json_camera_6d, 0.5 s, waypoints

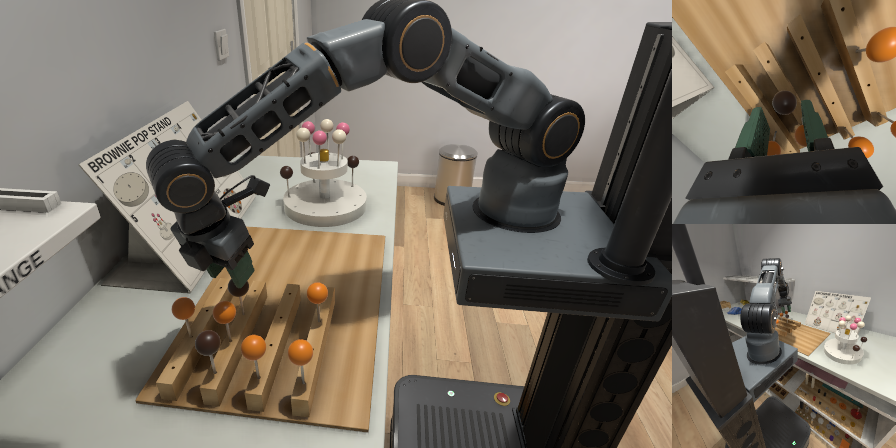R -164 70 665, 16 69 71, 87 24 -43, 42. Base. Camera 539, -1 -86 -50
{"arm": {"position": [-0.164, 0.070, 0.665], "rotation": [0.470, -0.683, 0.560, 0.869, 0.245, -0.431], "gripper": 0.042}, "base": [0.000, 0.000, 0.000]}

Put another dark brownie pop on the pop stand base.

{"arm": {"position": [-0.164, 0.100, 0.682], "rotation": [0.472, -0.681, 0.561, 0.868, 0.246, -0.432], "gripper": 0.042}, "base": [0.000, 0.000, 0.000]}
